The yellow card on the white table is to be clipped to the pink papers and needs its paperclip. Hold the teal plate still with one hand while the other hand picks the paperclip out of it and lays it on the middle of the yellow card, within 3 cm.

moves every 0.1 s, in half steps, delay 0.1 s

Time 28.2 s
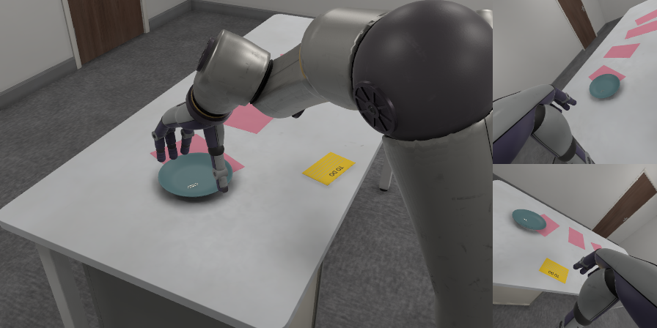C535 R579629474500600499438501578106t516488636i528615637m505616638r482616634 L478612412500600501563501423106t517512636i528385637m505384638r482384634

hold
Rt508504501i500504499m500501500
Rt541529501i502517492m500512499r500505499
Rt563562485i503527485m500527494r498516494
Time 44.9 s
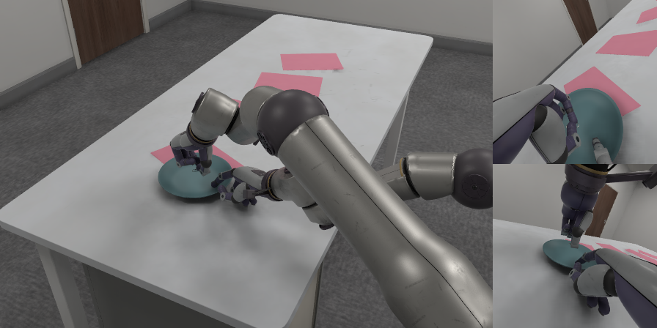C535 R489676461459591508465476590000t536586604i529624633m505528584r489525577 L471663479507600503567498426000t517455612i523445613m505468578r489472571

Ri500499501 L591490540499522503500
L599494539501524504500
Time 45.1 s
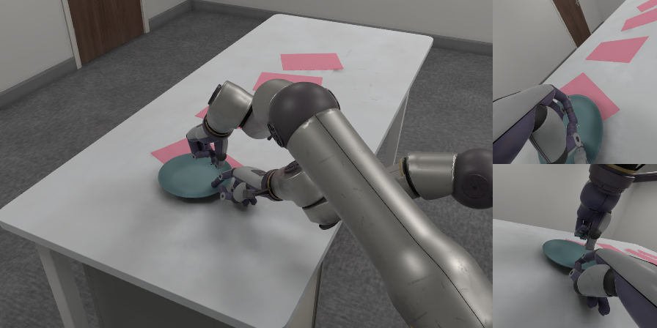C535 R489676461459591508465476590000t536586604i529624633m506528584r489525577 L480661483506600502561498421000t517455612i523445613m505468578r489472571

L602498536501526504500
Ri500499500 L602500531499526503500
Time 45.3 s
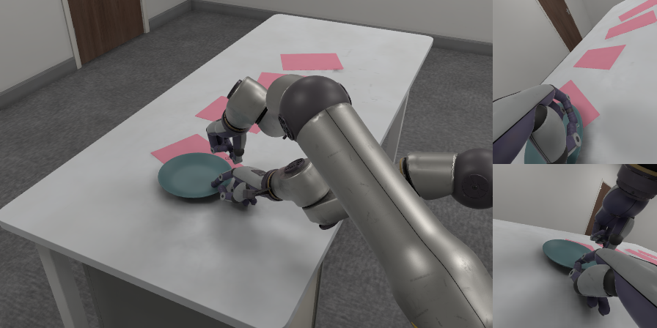C535 R489676461459591508465476590000t536586604i529624633m505528584r489525577 L488661486504600502556499417000t517455612i523445613m506468578r489472571

Ri501500500 L604502529499526503500
Ri500499500 L602504525501526502500
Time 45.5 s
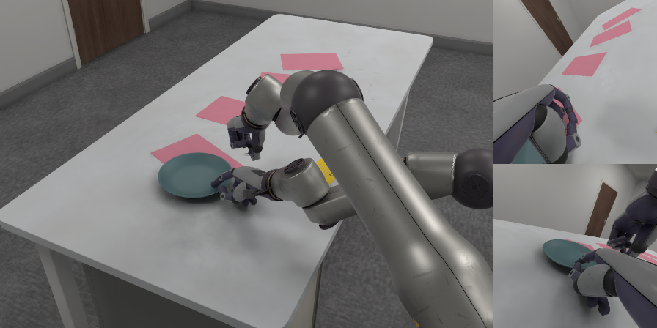C535 R489676461459591508465476590000t536586604i529624633m505528584r489525577 L502660491503600501545499411000t517455612i523445613m505468578r489472571

L605506520501526502500
L606508517501526502500
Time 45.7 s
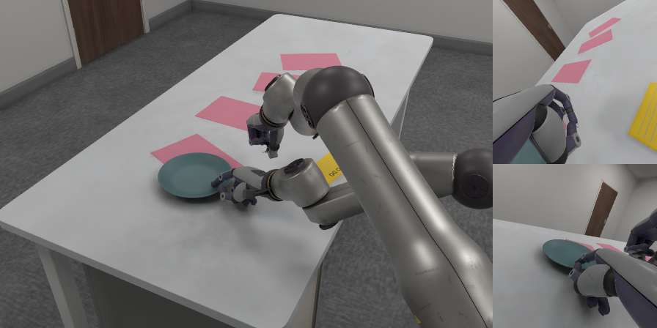C535 R489676461459591508465476590000t536586604i529625633m505528584r489525577 L510661493502600501539500408000t517455612i523445613m505468578r489472571

L607510513498526501500
L603514510498524501500
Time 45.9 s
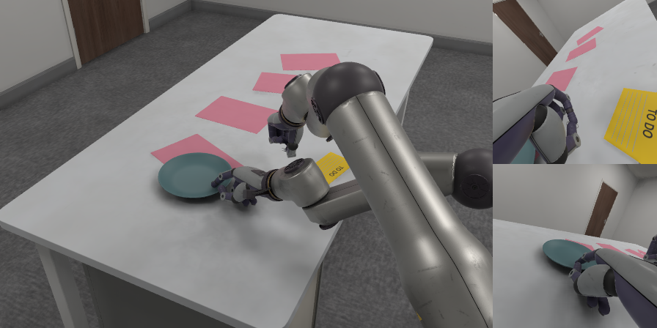C535 R489676461459591508465476590000t536586604i529624633m506528584r489525577 L524662495501600500527500404000t517455612i523446613m506468578r489472571

L600518507501524502500
L584526504500520500500
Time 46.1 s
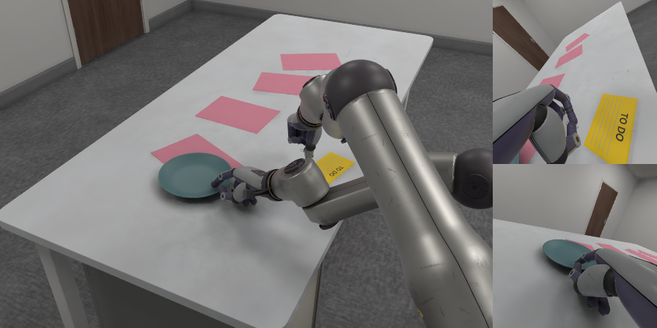C535 R489676461459591508465476590000t536586604i529624633m506528584r489525577 L536663496500600500518500402000t517455612i523446613m506468578r489472571

L566532502499514498500
Ri500499501 L542534500
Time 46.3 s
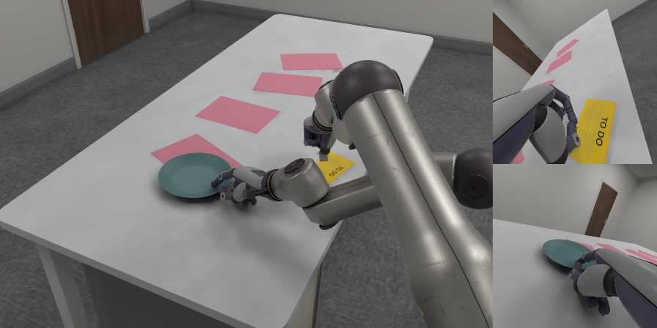C535 R489676461459591508465476590000t536586604i529624633m505528584r489525577 L544666496499600500511500401000t517455612i523446613m505468578r489472571

L523530500
L511522500500502500500
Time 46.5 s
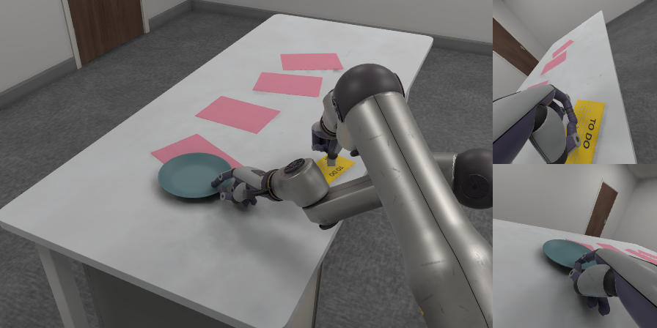C535 R489676461459591508465476590000t536586604i529624633m506528584r489525577 L548670496500600500510500400000t517455612i523446613m506468578r489472571

Ri500499500
Ri500501500 L500502500
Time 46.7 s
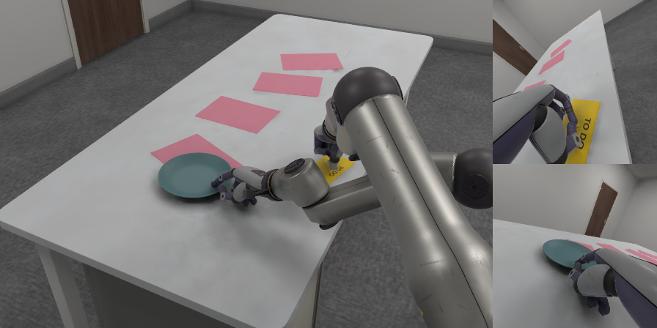C535 R489676461459591508465476590000t536586604i529624633m506528584r489525577 L549672496499600499509500400000t517455612i523446613m506468578r489472571

Ri500499500 L500500500501500497500
Ri500500499
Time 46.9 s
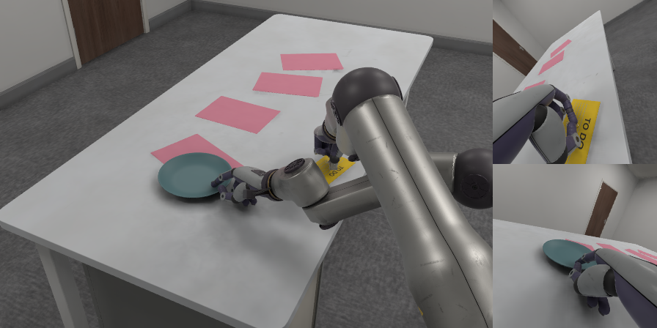C535 R489676461459591508465476590000t536586604i529625633m505528584r489525577 L549672496499600500509500400000t517455612i523446613m505468578r489472571

R500502500i500499500
Ri500498501
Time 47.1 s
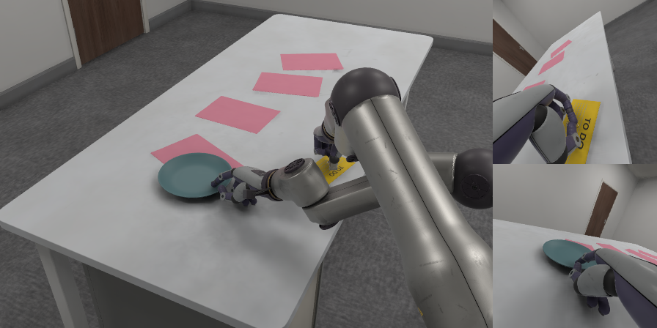C535 R489676461459591508465476590000t536586604i530625632m505528584r489525577 L549672496500600500509500400000t517455612i523446613m505468578r489472571

Ri500498501
hold
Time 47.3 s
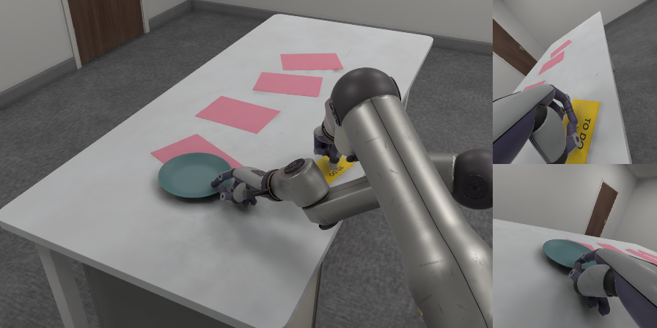C535 R489676461459591508465476590000t536586604i529625633m505528584r489525577 L549672496500600500509500400000t517455612i523446613m505468578r489472571

L498502501
Ri500498501 L499504503
L499506503
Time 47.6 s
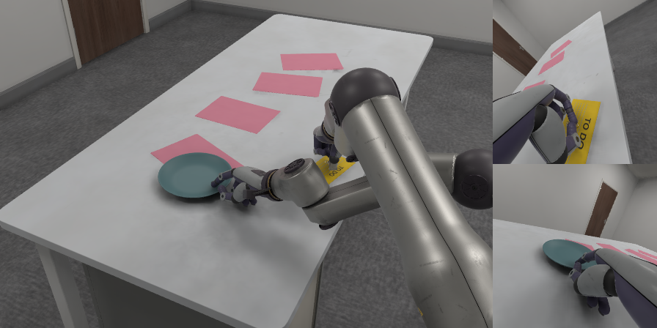C535 R489676461459591508465476590000t536586604i529624633m505528584r489525577 L549672496500600500509500400000t517455612i523446613m505468578r489472571

L499506503
L499508503
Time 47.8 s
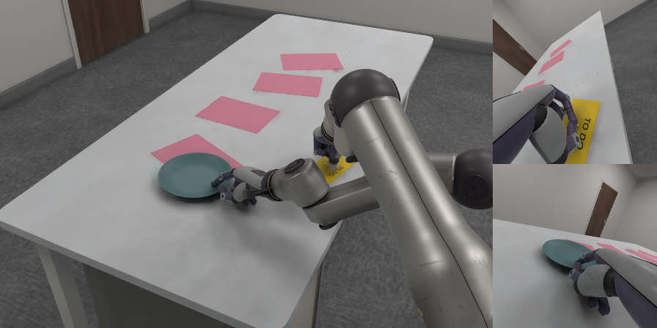C535 R489676461459591508465476590000t536586604i529624633m506528584r489525577 L549673497500600500509500400000t517455612i523446613m505468578r489472571

L501510502
L500510500
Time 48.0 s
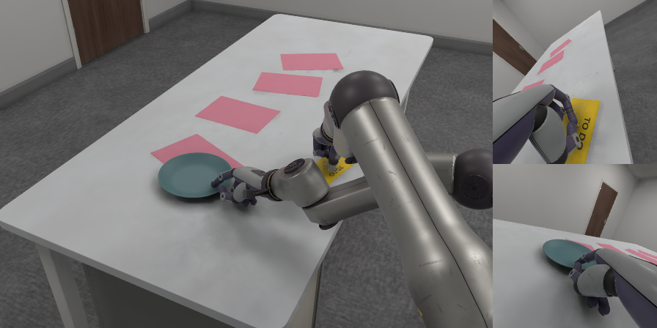C535 R489676461459591508465476590000t536586604i529624633m505528584r489525577 L549673497500600500509500400000t517455612i523446613m505468578r489472571

L500510500
L500510500
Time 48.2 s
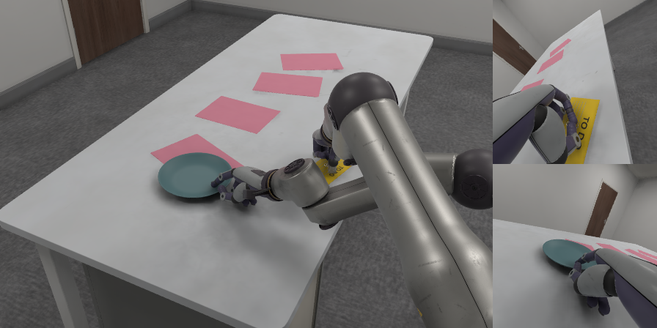C535 R489676461459591508465476590000t536586604i529624633m506528584r489525577 L549675497500600500509500400000t517455612i523446613m505468578r489472571

L500498500
hold
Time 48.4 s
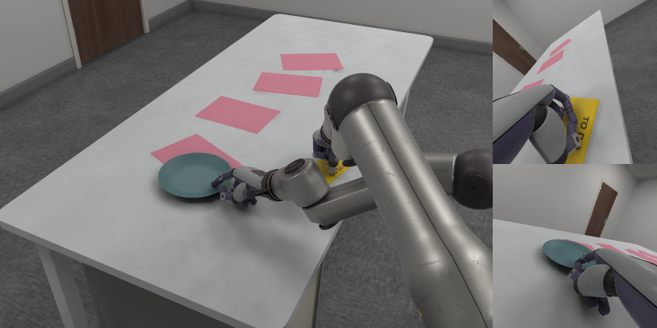C535 R489676461459591508465476590000t536586604i529624633m505528584r489525577 L549675497500600500509500400000t517455612i523446613m506468578r489472571

hold
hold
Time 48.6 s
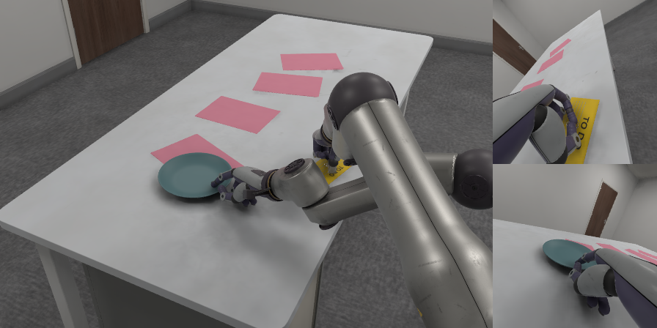C535 R489676461459591508465476590000t536586604i529624633m505528584r489525577 L549675497500600500509500400000t517455612i523446613m505468578r489472571

hold
hold
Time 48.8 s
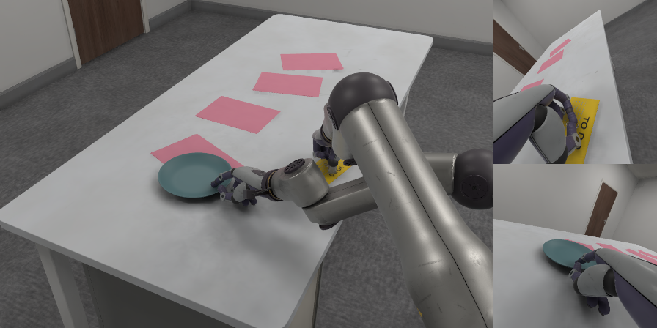C535 R489676461459591508465476590000t536586604i529624633m506528584r489525577 L549675497500600500509500400000t517455612i523446613m506468578r489472571

Lt502489493i499510492m500500501r500500501
L500498500t502495498i500504496m500499507r500500505
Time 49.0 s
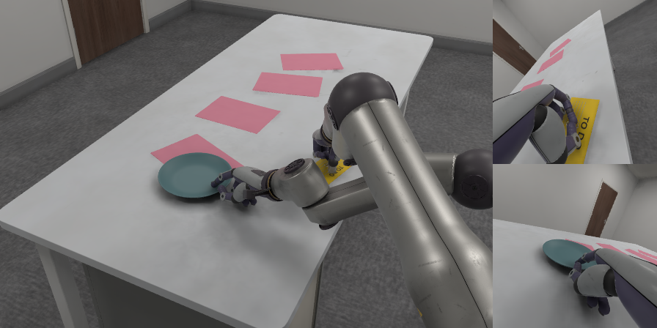C535 R489676461459591508465476590000t536586604i529624633m505528584r489525577 L549675497500600500509500400000t517455612i523446613m506468578r489472571

Ri500498501 Lt501504500i501493500m500499513r500499510
R502498499 L500496500t500510501i501487501m500497512r500497512
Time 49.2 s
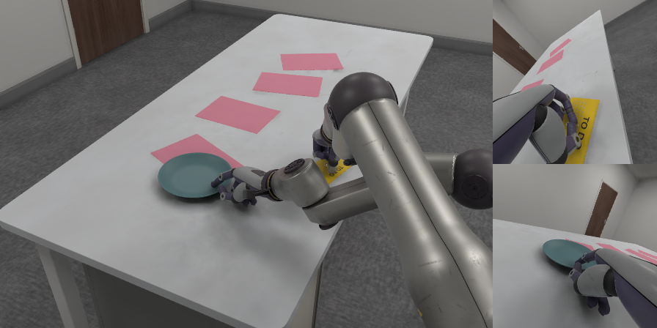C535 R489676461459591508465476590000t536586604i529624633m506528584r489525577 L549674497500600500509500400000t517455612i523445613m506468581r489472572

R504482499 L500486500t499508500m500497510r500498510
R508466497 L500470500501500502500t500507501m500497508r500499508
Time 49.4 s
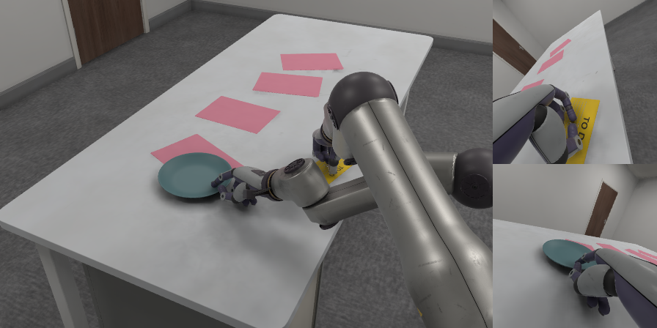C535 R489676461459591508465476590000t536586604i529624633m506528584r489525577 L549674497500600500509500400000t517461612i524436613m506466591r489470582

R523458494499500496500i500499500 L499452496m500498506
R545462488498500494500i500501499 L501436491t500504501i500498501
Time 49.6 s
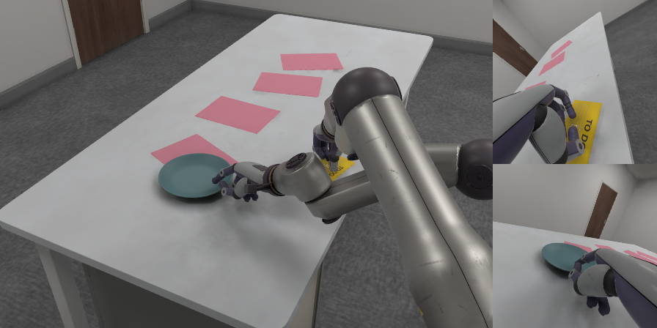C535 R490672460459591508465476590000t536586604i529623634m506528584r489525577 L549670497500600500509500400000t517464612i525433614m506464597r489470587

R564468484497500492500 L502426482t501508502i501492501
R575478478495500491500 L505426473t500510503i501487500
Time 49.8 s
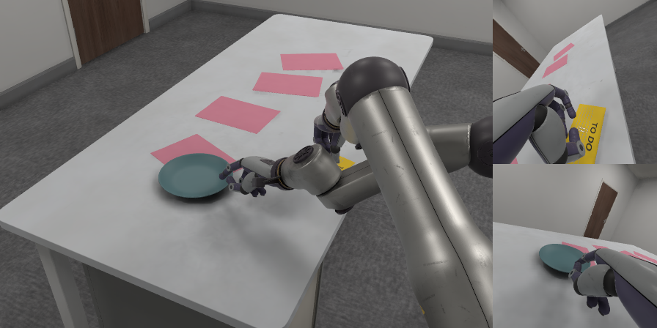C535 R494668459460591508464477591000t536586604i529623633m506528584r489525577 L549664496500600501509501400002t517466613i525432614m506464598r489470588

R572484475495500493500i500501500 L502434470t500509503i501489500
R560488477495500493500 L503448473t500506501
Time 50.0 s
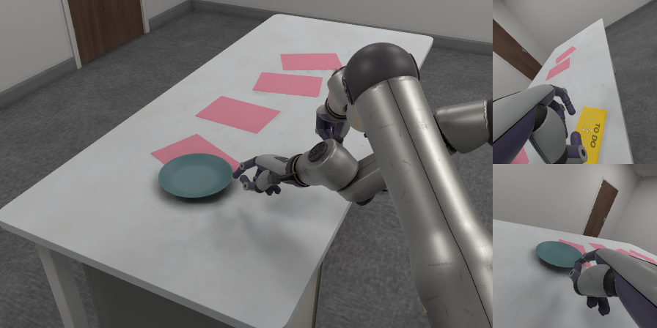C535 R502666457463593507464479591000t536586604i529624633m506528584r489525577 L549656493500600501509501400012t517472615i525425615m505463599r489470588

R545492482 L503462478
R531494487497498497500 L503474484i500499500
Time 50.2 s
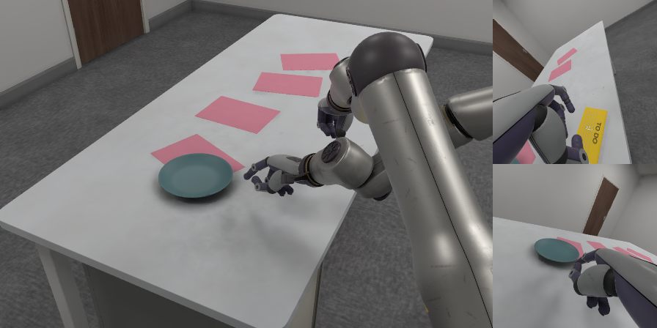C535 R508664454464593506464481591000t536586604i529624633m506528584r489525577 L549650490500600501509501400019t517477616i526419615m505463599r489470588

R516498492 L501488491
R506500498497500499500
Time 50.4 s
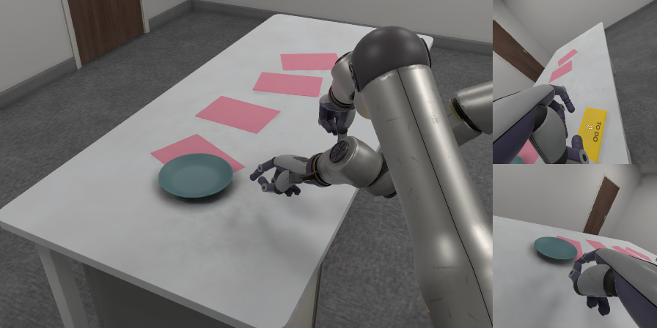C535 R512664452465594505463482591000t536586604i529624633m506528584r489525577 L549647489500600501509501400020t517478616i526419615m506463599r489470588

hold
hold
